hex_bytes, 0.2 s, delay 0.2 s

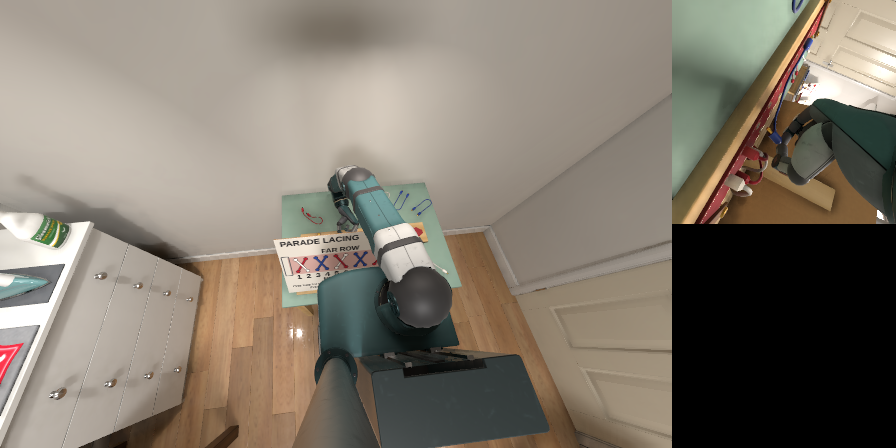R 36 902 388, -35 40 -85, 92 0 -38, 0, tips 18 38 107, 19 52 108, 7 45 64. Base. Head -6 63. Camera 965, 0 89 45, 100 0 0

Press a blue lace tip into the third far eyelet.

83A7FE8297E18007F3FFF800800800800800800800800800800800800800800
